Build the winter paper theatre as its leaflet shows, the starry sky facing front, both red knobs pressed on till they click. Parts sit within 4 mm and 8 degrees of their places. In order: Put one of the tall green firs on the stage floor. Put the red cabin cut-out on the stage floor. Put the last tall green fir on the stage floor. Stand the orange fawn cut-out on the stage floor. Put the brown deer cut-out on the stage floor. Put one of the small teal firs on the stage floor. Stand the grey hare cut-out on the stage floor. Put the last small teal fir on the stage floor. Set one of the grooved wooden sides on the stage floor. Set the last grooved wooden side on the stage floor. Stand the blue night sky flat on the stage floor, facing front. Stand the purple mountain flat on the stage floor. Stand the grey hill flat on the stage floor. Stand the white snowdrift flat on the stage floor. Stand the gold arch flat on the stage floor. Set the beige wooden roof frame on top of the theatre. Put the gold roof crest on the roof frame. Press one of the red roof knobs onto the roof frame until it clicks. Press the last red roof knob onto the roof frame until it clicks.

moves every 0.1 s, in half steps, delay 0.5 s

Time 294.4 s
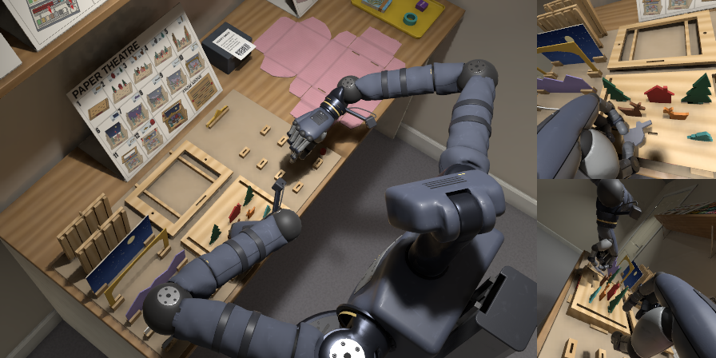C558 R543809454461585464439447441019t515523624i515570625m506544574r490540566l479539560e646752477 L513822401521595522598481489004t518467606i518440608m507455564r490458558l478459552e473757333

L490480497523524485500
R498498496498500499500t500503500i500496500 L490480497521524484500
R481492479494502498500t500504500i500495500 L488482498521524484500e507498433
R462484461488502498500t500504500i500495500 L487484497523524485500t500497499i501505498r500499500e510496444
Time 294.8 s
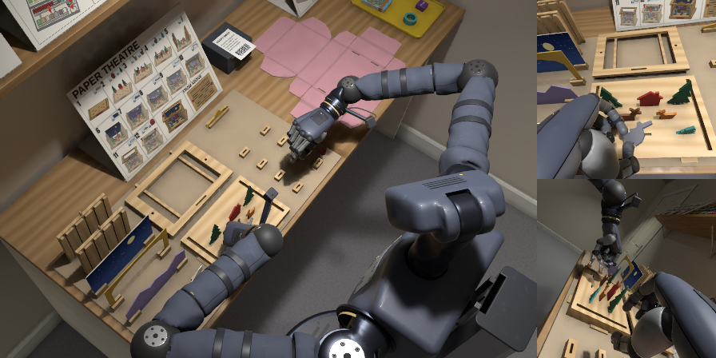C558 R543809454461585464439447441019t515523624i515570625m506544574r490540566l479539560e646752477 L512817400536588532591474467004t518467606i518440608m507455564r490458558l478459552e469757315

R449476449487502497500t500503500i500495500 L486484498523522485500
R441472440487504497500t500503500 L486484498521524484500
R439472436486504498500t500503500 L484486497521524484500
R440472434486504498500t500503500 L481484497522522487500
